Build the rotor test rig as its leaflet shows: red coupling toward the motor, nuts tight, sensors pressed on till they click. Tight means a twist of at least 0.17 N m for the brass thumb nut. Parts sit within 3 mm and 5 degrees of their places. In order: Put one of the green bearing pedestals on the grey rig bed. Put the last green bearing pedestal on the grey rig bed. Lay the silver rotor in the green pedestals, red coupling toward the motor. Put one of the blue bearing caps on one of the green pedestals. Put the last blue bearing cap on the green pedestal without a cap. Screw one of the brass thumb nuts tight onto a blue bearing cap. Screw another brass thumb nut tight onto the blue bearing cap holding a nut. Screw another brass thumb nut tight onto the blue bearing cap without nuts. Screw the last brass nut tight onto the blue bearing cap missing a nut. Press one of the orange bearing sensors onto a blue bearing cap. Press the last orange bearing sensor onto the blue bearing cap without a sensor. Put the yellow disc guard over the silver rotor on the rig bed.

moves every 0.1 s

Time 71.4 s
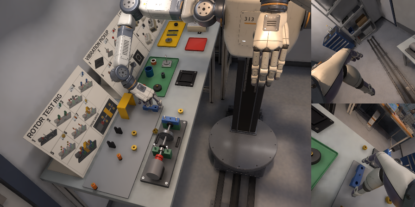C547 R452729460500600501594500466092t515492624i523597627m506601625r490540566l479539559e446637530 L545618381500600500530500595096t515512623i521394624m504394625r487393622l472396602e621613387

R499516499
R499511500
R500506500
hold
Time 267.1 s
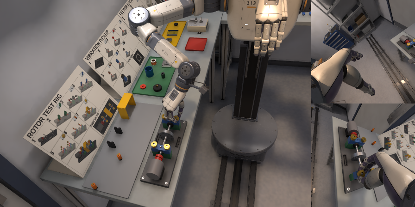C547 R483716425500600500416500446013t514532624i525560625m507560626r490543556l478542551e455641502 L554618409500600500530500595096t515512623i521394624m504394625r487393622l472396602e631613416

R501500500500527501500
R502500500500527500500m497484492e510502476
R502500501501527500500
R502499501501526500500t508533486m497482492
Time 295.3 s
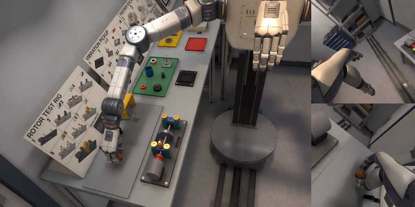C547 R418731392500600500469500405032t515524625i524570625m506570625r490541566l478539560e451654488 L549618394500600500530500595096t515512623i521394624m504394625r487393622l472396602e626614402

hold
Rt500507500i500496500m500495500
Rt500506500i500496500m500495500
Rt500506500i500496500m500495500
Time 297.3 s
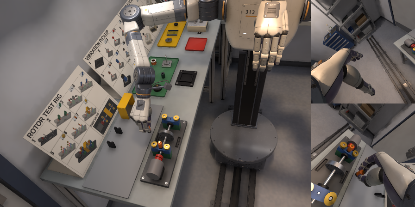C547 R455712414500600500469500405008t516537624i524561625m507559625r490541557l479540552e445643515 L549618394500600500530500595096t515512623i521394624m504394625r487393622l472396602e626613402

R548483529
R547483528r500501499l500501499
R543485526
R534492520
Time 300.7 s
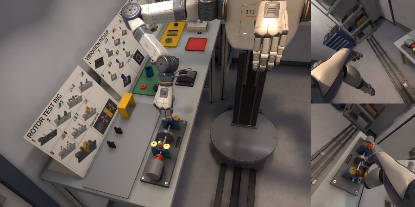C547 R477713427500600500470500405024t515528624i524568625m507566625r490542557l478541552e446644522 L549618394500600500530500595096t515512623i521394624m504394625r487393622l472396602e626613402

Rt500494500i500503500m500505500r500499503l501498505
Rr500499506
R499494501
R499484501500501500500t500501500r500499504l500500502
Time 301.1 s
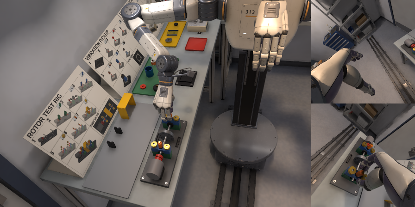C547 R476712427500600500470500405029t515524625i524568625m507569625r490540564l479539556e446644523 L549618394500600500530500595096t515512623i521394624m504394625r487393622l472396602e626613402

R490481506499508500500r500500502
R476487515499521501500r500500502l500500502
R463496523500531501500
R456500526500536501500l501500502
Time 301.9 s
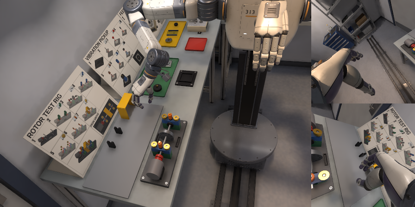C547 R448708445498600499409498459029t515525624i524568625m506569625r490540566l479539559e447643534 L549618394500600500530500595096t515512623i521394624m504394625r487393622l472396602e626613402

R454503527500538502500
R454503527500538502500
R457503526500536501500
R463502522500531501500
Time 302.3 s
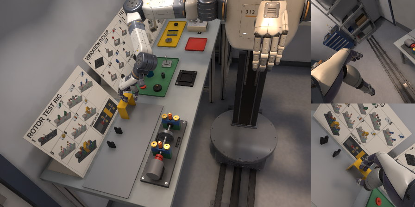C547 R430709455497600500400497509029t515525624i524568625m506569625r490540566l479539559e448643534 L549618394500600500530500595096t515512623i521394624m504394625r487393622l472396602e626613402

R471502517500524501500
R480501512500517501500
R489500507500510500500
hold
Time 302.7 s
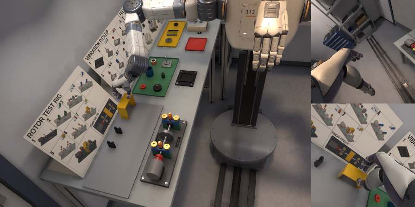C547 R423710460496600501405496530029t515525624i524568625m506569625r490540566l479539559e447643534 L549618394500600500530500595096t515512623i521394624m504394625r487393622l472396602e626613402

R499500500
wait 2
Rt500503500i500497500m500497500
R500502500t501510498i499496499m500496499r500500499l500500499
R500505500t500503500i500498500m500497500r500500501l500501500
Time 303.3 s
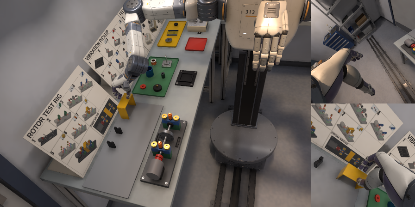C547 R423710460496600501405496530023t515528624i524566625m506566625r490540566l479539559e447643533 L549618394500600500530500595096t515512623i521394624m504394625r487393622l472396602e626613402

R499507500t501511497i499495499m500495499r500500499l500500499
R499506500501500501500t500499500i500501500m500501500r500500501l500500501
R499506500t501509498i499496499m500496499r500500498l500500499
R500506501t499494502i501502501m500502501r500500501l500500501
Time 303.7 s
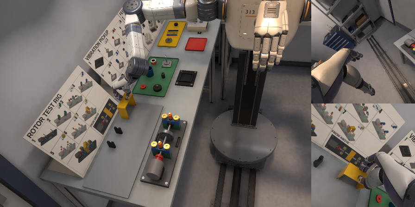C547 R422712460495600501405495529015t516534623i523564624m506564624r490540566l479539559e447644532 L549618394500600500530500595096t515512623i521394624m504394625r487393622l472396602e626613402

R500507501
R500506500r500500501
R500500500t499493501i500501500
Rt499492501
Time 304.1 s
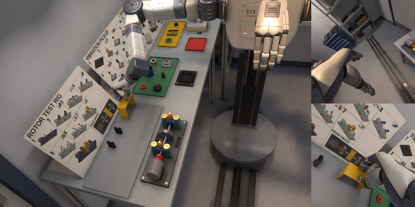C547 R423713460495600501405495530018t516532624i524565625m506565625r490540566l478539560e447644532 L550618395500600500530500595096t515512623i521394624m504394625r487393622l472396602e626613402

Rt499493501
Rt500497501
hold
hold
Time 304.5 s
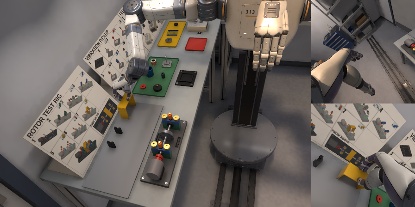C547 R422713460495600501405495530023t515527625i524565625m506565625r490540566l478539560e447644532 L549618394500600500530500595096t515512623i521394624m504394625r487393622l472396602e626613402

hold
R500501500t500489500i500510500m500510500
R500500500t501480499i500516500m500516500
Rt501479499
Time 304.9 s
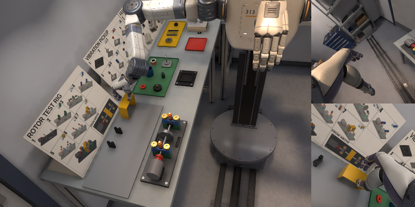C547 R423713460495600501405495529041t515518625i524574625m507574625r490540566l478539560e447644532 L549618394500600500530500595096t515512623i521394624m504394625r487393622l472396602e626613402

Rt500489499
R500504500t499500500
R500508500t500505500
R500508500
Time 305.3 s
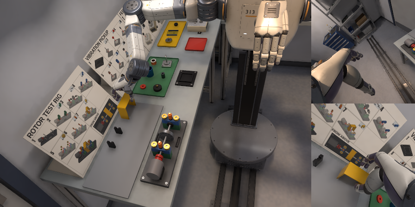C547 R422714460495600502405495529057t515509624i524581625m507581625r490540566l478539560e447644532 L549618394500600500530500595096t515512623i521394624m504394625r487393622l472396602e626613402

R500505500
R500503500
hold
hold
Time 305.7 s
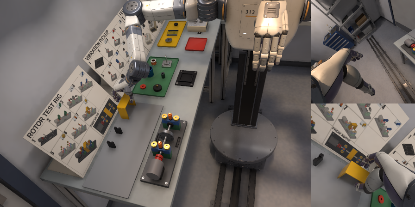C547 R422716460495600502405495529055t515512624i524581625m507581625r490540566l478539560e447644532 L549618394500600500530500595096t515512623i521394624m504394625r487393622l472396602e626613402

hold
Rt500505500i500495500m500495500
hold
Rt500505500i500495500m500495500
Rt500504500i500495500m500495500
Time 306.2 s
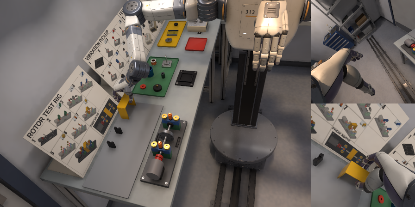C547 R422716460495600502405495529044t516517624i524576625m506576625r490540566l478539560e447644532 L549618394500600500530500595096t515512623i521394624m504394625r487393622l472396602e626613402

Rt500504500i500495500m500495500
Ri500495500m500495500
Ri500499500m500499500r500500499
Rt500507499i499498499m500498499r500500497l501500498
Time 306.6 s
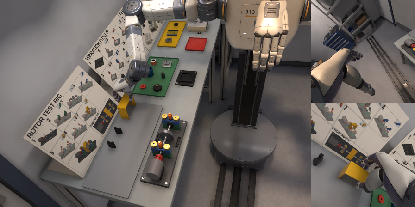C547 R422716460495600502405495529041t515517624i524574626m507574626r490540566l478539560e447644532 L549618394500600500530500595096t515512623i521394624m504394625r487393622l472396602e626613402

hold
R500499500t500508499i500496499m500496499r500500497l501500497
R500493500i500496500r500500497l501500497
R500483500r500500497
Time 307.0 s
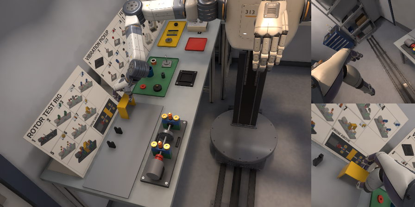C547 R422714460495600502405495529040t515518624i524573625m507574625r490540562l479539556e447644532 L549619394500600500530500595096t515512623i521394624m504394625r487393622l472396602e626613402

R506476494500495500500r500500497l500500498
R516473484500486500500
R526477474500477500500r500501498l500501498
R534481465500470500500
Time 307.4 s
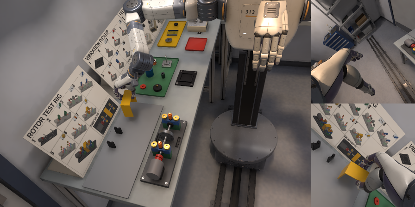C547 R429705453495600501400495508040t515518624i524573626m507573625r490540559l479540554e447643533 L549618394500600500530500595096t515512623i521394624m504394625r487393622l472396602e626613402

R537485461500466500500
R539486460499464499500r500501499l500501499
R538487461499465499500
R538487461499465500500
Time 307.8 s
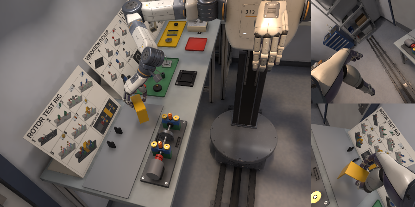C547 R445699437496600498408496460040t515518624i524573626m507573625r490541558l479541553e447643529 L549618394500600500530500595096t515512623i521394624m504394625r487393622l472396602e626613402

R538487460500465500500t501507499r499501499
R538486460500465500500
R538486461499465499500e498496479
R538487461499464499500e498495478
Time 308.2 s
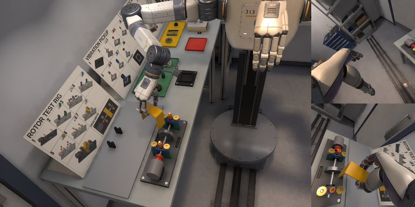C547 R460694421497600497438496422040t516518624i524573626m507573625r490542558l478541553e446643521 L549618394500600500530500595096t515512623i521394624m504394625r487393622l472396602e626613401

R535495464499467500500
R531512468499471500500
R522527476500480499500
R511536488500490499500
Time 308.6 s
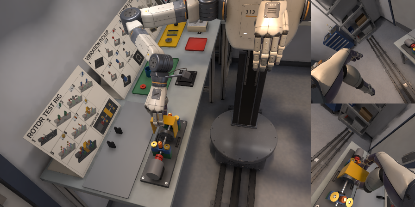C547 R471700409499600496469496405040t516518624i524573626m507573625r490542558l478541553e446644511 L549618394500600500530500595096t515512623i521394624m504394625r487393622l472396602e626613402

R503534497
R499527502
R499515501
R500506501
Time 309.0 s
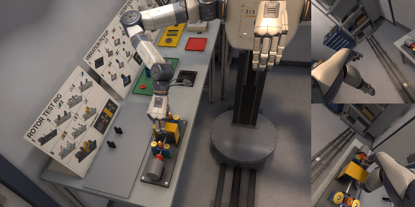C547 R471709409499600496470496405040t516518624i524573626m507573625r490542558l478541553e446647510 L549618394500600500530500595096t515512623i521394624m504394625r487393622l472396602e626613402

hold
hold
hold
hold
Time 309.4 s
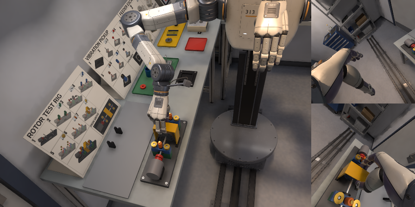C547 R471709409499600496470496405040t516518624i524573626m507573625r490542558l478541553e446647510 L549618394500600500530500595096t515512623i521394624m504394625r487393622l472396602e626613401

R499501499
R499504499
R499506499500499500500
R498506499
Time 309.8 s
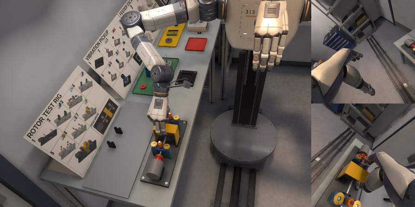C547 R471711409499600496471495405040t516518624i524573626m507573625r490542558l478541553e446648510 L549619394500600500530500595096t515512623i521394624m504394625r487393622l472396602e626613402

R499506500
R500506500
R501506500
R500505500
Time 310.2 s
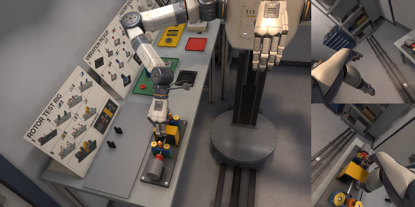C547 R471713409499600496471496405040t516518624i524573626m507573625r490542558l478541553e446648509 L549618394500600500530500595096t515512623i521394624m504394625r487393622l472396602e626613402

R500504500
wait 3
Rm499497499
Rt500503500i500499500m500499500
Rt500499500i500501500m500501500
Rt500497500i500503500m500503500
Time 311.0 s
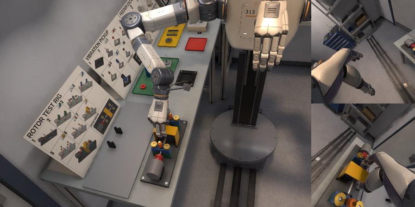C547 R471714409499600496471495405042t515517624i524574626m507574625r490542558l478541553e446649509 L549618394500600500530500595096t515512623i521394624m504394625r487393622l472396602e626613401

Rt500496500i500505500m500505500
Rt500491500i500510500m500510500r500500502l500500502
Rt500494500r500500504l500500503
Rm500505500r500499504l500499503
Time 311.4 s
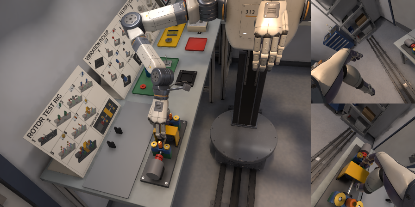C547 R471714409499600496471496405058t515510624i524583626m507583625r490542560l478541554e446649509 L549618394500600500530500595096t515512623i521394624m504394625r487393622l472396602e626613401

Ri500501500r500500503l500500503
Rr500500502l500500502
Rr500500502
R500493500r500500502l500500501
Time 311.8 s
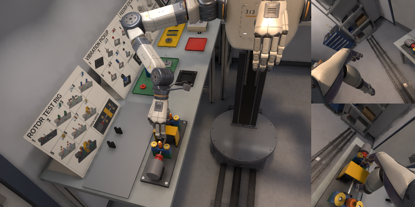C547 R471714409499600496471496405060t515509624i524584626m507584625r490542563l478541557e446649509 L549618394500600500530500595096t515512623i521394624m504394625r487393622l472396602e626613402

R500482500
R501469504501500500500r500500501e499489505
R503461509r500499501l501499501e499487509
R505457516e499487515
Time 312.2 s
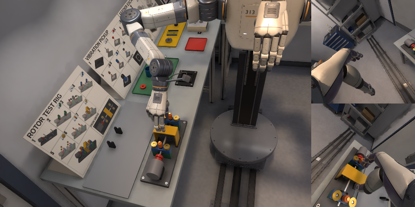C547 R471701411499600496471496405060t515509624i524584626m507584625r490541565l478540558e446645511 L549619394500600500530500595096t515512623i521394624m504394625r487393622l472396602e626613402

R508455523502500499500r500499501e499488520
R508458526503500499500l501499501
R508462524
R506473518502500500500
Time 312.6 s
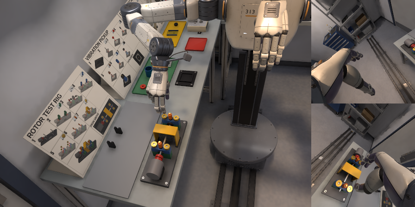C547 R475685421500600499470499405060t515509624i524584626m507584625r490540566l479539560e446641519 L549618394500600500530500595096t515512623i521394624m504394625r487393622l472396602e626613401

R504481512
R502490506
hold
hold
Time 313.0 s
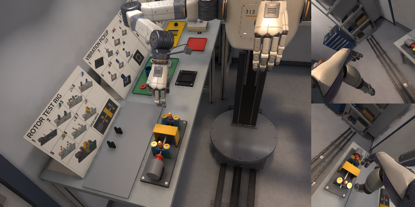C547 R475682423500600500470500404060t515509624i524584626m507584625r490540566l479539560e446640521 L549619394500600500530500595096t515512623i521394624m504394625r487393622l472396602e626613401

hold
hold
hold
hold
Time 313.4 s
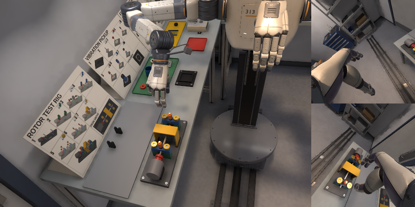C547 R475682423500600500470500404060t515509624i524584626m507584625r490540566l479539560e446640521 L549618394500600500530500595096t515512623i521394624m504394625r487393622l472396602e626613401

hold
hold
hold
hold
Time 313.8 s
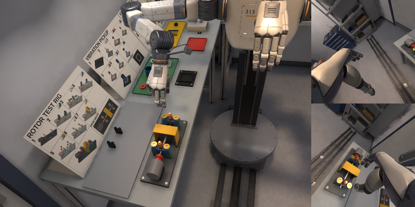C547 R475682423500600500470500404060t515509624i524584626m507584625r490540566l479539560e446640521 L549618394500600500530500595096t515512623i521394624m504394625r487393622l472396602e626613401

done
